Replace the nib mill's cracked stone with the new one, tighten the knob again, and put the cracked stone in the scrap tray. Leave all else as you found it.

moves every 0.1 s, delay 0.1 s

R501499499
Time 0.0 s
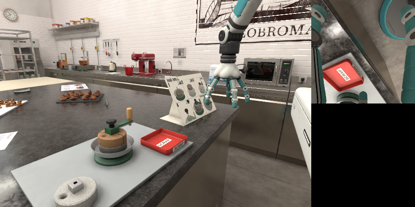C516 R573550434500600500447500415158t500410647i585472647m553573647r447573647l415472647e588417361

Ri502499499l498499499
Ri510497495l490497495
Ri519494489l481494489
Ri518494489l482494489
Ri516495489l484495489
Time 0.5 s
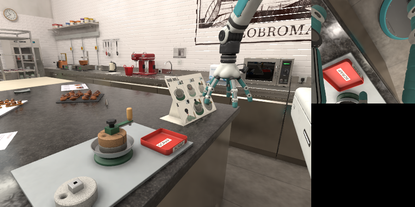C516 R573550434500600500447500415158t500410647i601467638m553573647r447573647l399467638e588417361

Ri512496491l488496491
hold
hold
R498499499
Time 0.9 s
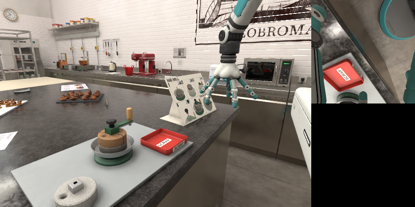C516 R573550434500600500447500416158t500410647i613463629m553573647r447573647l387463629e588417361

R485496496500503500500
R471493494500505500500
R465492493500506500500
R464492493500506500500
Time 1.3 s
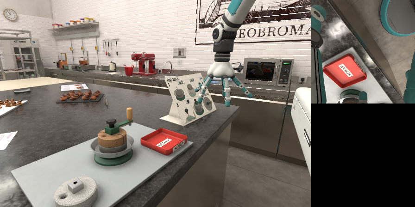C516 R562547432500600500441500419158t500410647i613463629m553573647r447573647l387463629e584416359

R465491493500506501500
R466491493500506501500
R466491493500506500500
R466492493500506500500
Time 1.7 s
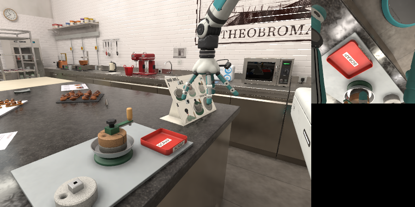C516 R546544429501600500434501425158t500410647i613463629m553573647r447573647l387463629e579416358

R466492493500506501500
R466492493500506501500
R466491493500506501500
R465491493500506501500
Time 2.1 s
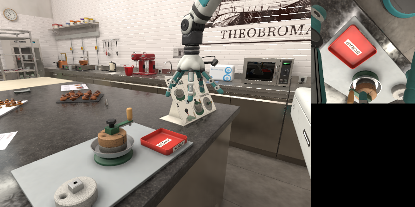C516 R530540426500600500427500432158t500410647i613463629m553573647r447573647l387463629e574417357

R465491494500506501500
R466491494500506500500
R467491493500506500500
R469491493500506501500
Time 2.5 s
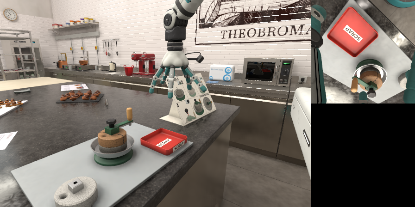C516 R514537423501600501421501439158t500410647i613463629m553573647r447573647l387463629e569419357

R481495496
R495498499
hold
hold
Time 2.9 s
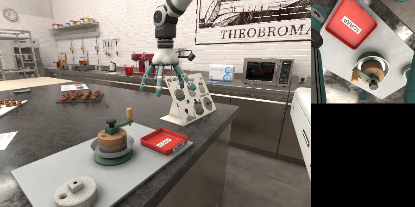C516 R509535422500600500419500442158t500410647i613463629m553573647r447573647l387463629e567420357

hold
hold
hold
R502499500
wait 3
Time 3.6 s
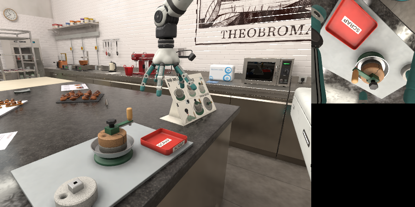C516 R510535423500600500419500441158t500410647i613463629m553573647r447573647l387463629e567420357

R494498497500508500500
R487498496500516500500
R485499495500518500500
R486500495499517500500
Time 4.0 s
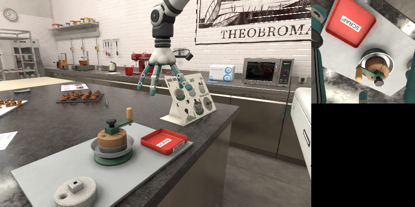C516 R505535421500600501409500458158t500410647i613463629m553573647r447573647l387463629e565420357

R485499495499517500500
R485498495500518500500
R485498496500518500500
R485499495500517500500
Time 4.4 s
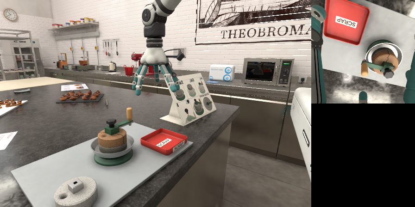C516 R497535419501600500401500484158t500410647i613463629m553573647r447573647l387463629e561422357

R485499495500517501500
R485499495500517501500
R486499496500517500500
R486499496500517500500
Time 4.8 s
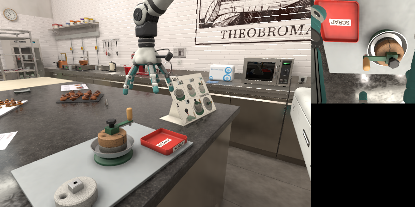C516 R490535417500600500401500511158t500410647i613463629m553573647r447573647l387463629e557424357

R485498496500518501500
R485498496500518500500
R485499496500517500500
R484499496500517501500
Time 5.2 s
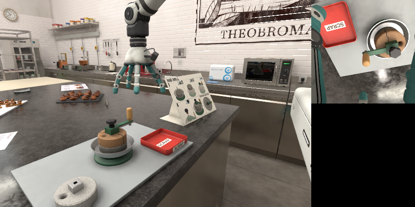C516 R483535416501600500407501538158t500410647i613463629m553573647r447573647l387463629e554426358

R485498496500517501500
R486499496500517500500
R485499496500517500500
R486499496500516500500
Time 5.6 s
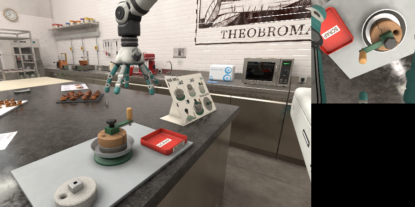C516 R476534414500600500421500561158t500410647i613463629m553573647r447573647l387463629e550429358

R492499497500510500500
hold
hold
R502499500500500501500
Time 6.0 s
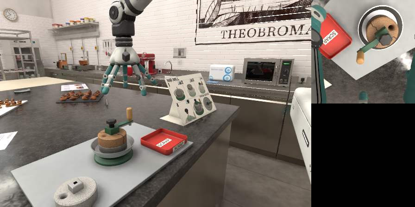C516 R473534413501600500427500568158t500410647i613463629m553573647r447573647l387463629e548430358

hold
hold
R499501500500507500500t500502500m499499500r501499500
R496502499500515500500t500505500m497496500r503496500
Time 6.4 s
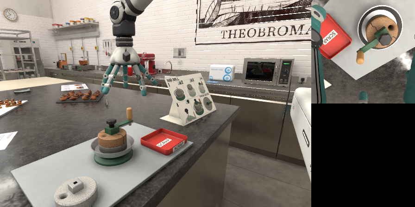C516 R473535413500600500430500571158t500411647i613463629m553572647r447572647l387463629e548430358

R495503498500517500500t500508500m495493500r505493500
R496504498500517500500t500510500m494492500r506492500
R496504499500517500500t500510500m494492500r506492500
R496503499500517500500t500508500m494492500r506492500
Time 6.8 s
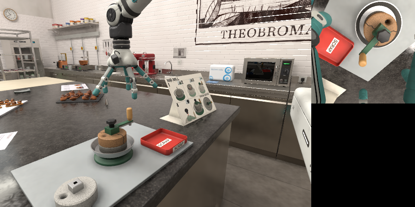C516 R470537412500600500451500587140t500422647i613463629m546563647r454563647l387463629e546432359

R496503498500517500500t500506500m494491500r506491500
R496504498500517501500t500505500m494491500r506491500
R496504499500517501500t500506500m494491500r506491500
R496503499500517500500t500507500m494491500r506491500
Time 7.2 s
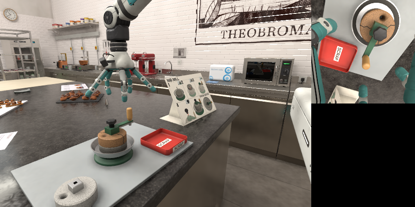C516 R468539412500600500476500597118t500430647i613463629m538553647r462553647l387463629e544433359

R495503499500517500500t500508500m493491500r507491500
R495504498500517500500t500508500m493491500r507491500
R496504498500517500500t500508500m493491500r507491500
R496503499500517500500t500508500m493491500r507491500
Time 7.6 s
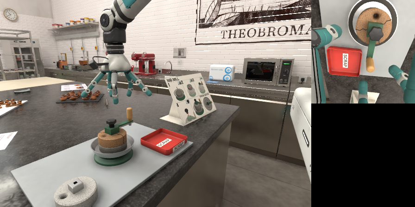C516 R465541411501600500503500600093t500440647i613463629m531542647r469542647l387463629e542436359

R496504499500517501500t500508500m497496500r503496500
R496505498500517501500t500509500m497495500r503495500
R496504499500517500500t500510500
R496503499500517500500t500505500
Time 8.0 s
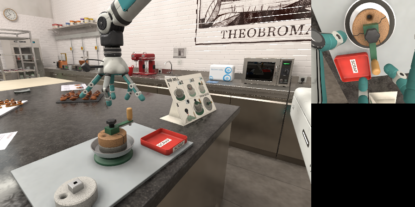C516 R462543410500600500529500596076t500451647i613463629m526536647r474536647l387463629e540438360

R496503499500517500500t500506500
R496504498500517500500t500503499m498498499r502498499
R496504498500517500500t500507498i498501502m496495498r504495498l502501502
R496503499500516500500t500501500i500500499m500501500r500501500l500500499
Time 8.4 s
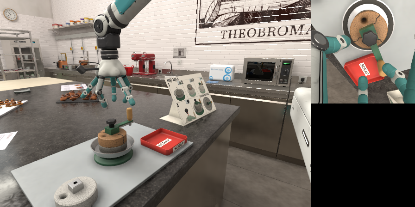C516 R460545409501600499553500585067t500457646i613463629m524533646r476533646l387463629e538440360

R498501499500509500500i500500499m501502500r499502500l500500499
R500500499500503501500i501500499l499500499
hold
hold
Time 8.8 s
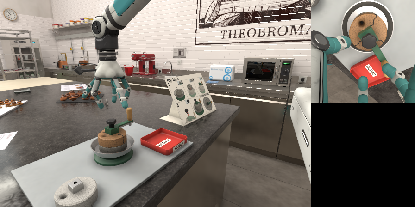C516 R459546409500600499561501579070t500457647i613463629m525535646r475535646l387463629e538440360

R502499501
hold
R502499501
hold
hold
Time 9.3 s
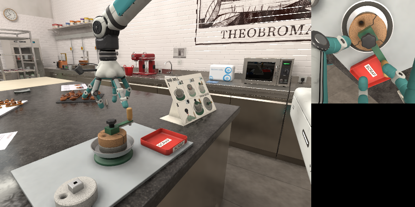C516 R459546409500600499561501580070t500457647i613464629m525535646r475535646l387464629e538440360

R502499500
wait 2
R500506502501501500500t500504500m498498500r502498500
R499513504501502500500t500507500m496495500r504495500
R498517504500503500500t500510500m495492500r505492500
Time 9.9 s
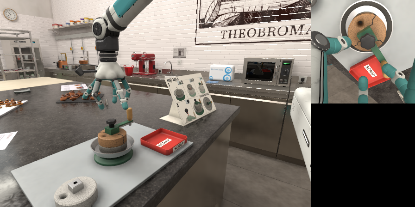C516 R458549410500600500562500579065t500460647i613464629m524533646r476533646l387464629e537442361

R498516504500503500500t500505500m498496500r502496500
R498516504500503500500t500505500m498496500r502496500
R498514504t500503499m499499500r501499500
R500512502500501500500t500511496i497501503m494493497r506493497l503501503
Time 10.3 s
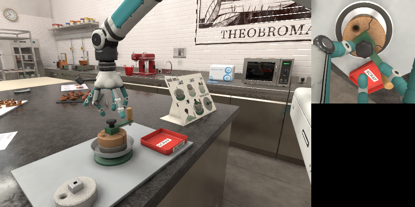C516 R457556412500600500565500576052t500468647i613464629m521528646r479528646l387464629e534447363

R501509501t500501500i500499500m499499500r501499500l500499500
R501508500t500503499i499500500m498498499r502498499l501500500
R501508500t500508497i497501503m496494498r504494498l503501503
R501508500t500497501i501500499m501501501r499501501l499500499
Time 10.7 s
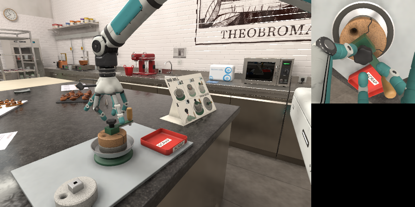C516 R457560412501600500565500576041t500474644i611464631m517524645r483524645l389464631e532449364

R502508500
R502508500t500492503
R502508500i503499497l497499497
R501504500
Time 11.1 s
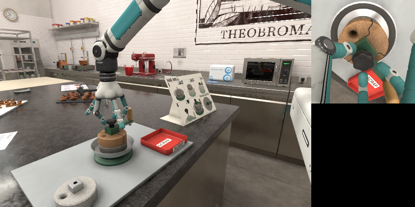C516 R457565412501600500565500576048t500468646i610464632m519526646r481526646l390464632e531451365

hold
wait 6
Rt500503500i501500499m498498500r502498500l499500499
Rt500505500m498497500r502497500
Rt500505500m498496500r503497500
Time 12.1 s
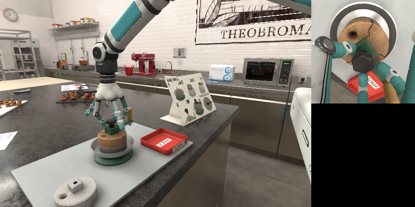C516 R457565412501600500565500576046t500470647i612464630m518525646r482525646l388464630e531451365

Rt500505500m498496500r502496500
Rt500505500m497497500r502496500
Rt500505500m497497500r502496500
Rt500501500m497497500r503497500
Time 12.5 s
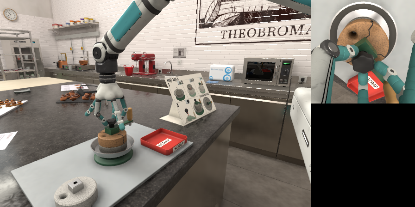C516 R457565412500600500565500576035t500476647i611464631m515521646r484521646l389464631e531451364

Rm497496500r503497500
Rt500503498m499499499r501499499
Rt500507497i500500499m498497498r503497498l500500499
Rt500511495i497501503m496495496r504495496l503501503
R501499500i494502505m496494497r505494497l506502505
